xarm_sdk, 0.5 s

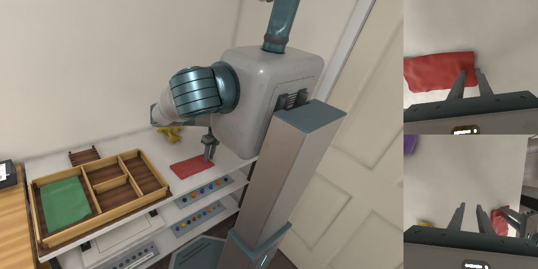R 571 -301 108, -22 13 -97, -91 33 25, 34. L 394 -173 14, 0 5 -100, -1 -100 -5, 31. Base. Camera -319 550 855, 62 -56 -56, -60 -79 12
right.set_servo_cartesian([570.9, -301.0, 107.8, 165.3, 2.6, -110.4])
right.set_gripper_position(223)
left.set_servo_cartesian([394.1, -172.9, 13.5, -177.3, 0.0, -0.8])
left.set_gripper_position(204)
base.move(0.0, 0.0, 0.0)

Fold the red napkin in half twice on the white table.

right.set_servo_cartesian([570.6, -300.8, 107.9, 165.3, 2.6, -110.4])
left.set_servo_cartesian([395.8, -166.6, 18.7, -177.8, 0.1, -0.8])
left.set_gripper_position(402)
base.move(0.0, 0.1, 0.0)
